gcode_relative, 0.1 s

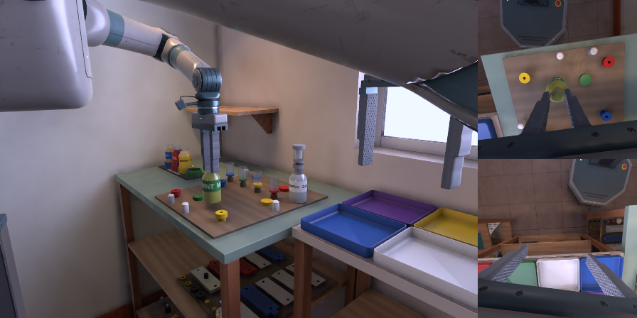R 541 -325 251, 0 0 -100, 0 100 0, 128. L 434 231 139, 0 0 -100, -21 98 0, 33. Base. Camera 133 -619 374, 41 88 -23, 90 -43 -3

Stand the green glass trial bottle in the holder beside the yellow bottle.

T1 G91 G1 X-0.3 Y0.0 Z0.2
T2 G91 G1 X3.3 Y22.4 Z1.7 A0.0 B0.0 C0.0 S0.0
